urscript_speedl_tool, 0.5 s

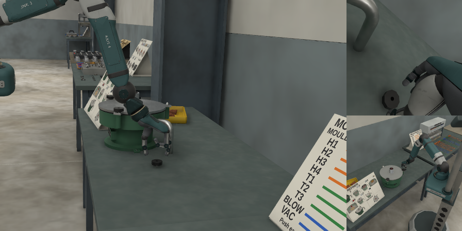R -38 432 1304, 0 100 0, 100 0 7, 36, tips 15 12 124, 15 82 126, 7 43 74. Base. Camera 482, 1 23 97, 100 -4 0

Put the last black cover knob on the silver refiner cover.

speedl(in_tool([-0.003, 0.001, 0.049, 0.00, -0.01, 0.00]), a=5)
rq_move(159)
set_thumb([0.000, 0.000, 0.000])
set_index([0.000, 0.000, 0.000])
set_middle([0.000, 0.000, 0.000])
set_base([0.000, 0.000, 0.000])
